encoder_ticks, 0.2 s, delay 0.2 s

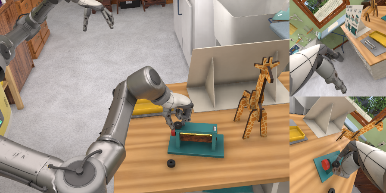R joints 68 50 -60 109 51 -76 59, 705 -125 110, 1 0 -100, 97 23 0, 12, tips 15 30 134, 17 68 136, 7 48 68, -11 47 60. L joints 15 81 22 130 82 -96 40, 490 464 266, 0 0 -100, -100 0 0, 104, tips 9 10 133, 25 -112 135, 6 -113 135, -11 -113 131. Torso joints 645. Camera 510 -904 758, 10 83 -55, 98 -17 -8
2818,2614,1367,3290,2631,1183,2724,12,15,30,134,17,68,136,7,48,68,-11,47,60,2217,2975,2301,3524,2978,960,2502,104,9,10,133,25,-112,135,6,-113,135,-11,-113,131,645

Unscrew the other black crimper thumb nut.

2823,2651,1400,3221,2897,1350,2249,0,16,43,131,18,53,131,7,48,68,-11,47,60,2217,2976,2301,3524,2978,960,2502,104,9,10,133,25,-112,135,6,-113,135,-11,-113,131,645
